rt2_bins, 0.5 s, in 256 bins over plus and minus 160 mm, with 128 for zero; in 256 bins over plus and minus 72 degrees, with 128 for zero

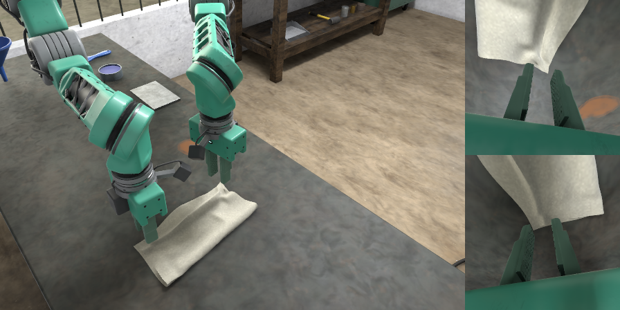R 487 -290 42, 0 0 -100, 100 -5 0, 26. L 453 -95 40, 0 0 -100, -99 -16 0, 26. Camera 942 -463 606, -59 49 -64, 65 76 -1

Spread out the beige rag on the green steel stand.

0 134 129 133 128 128 91 192 133 129 132 128 128 128 192
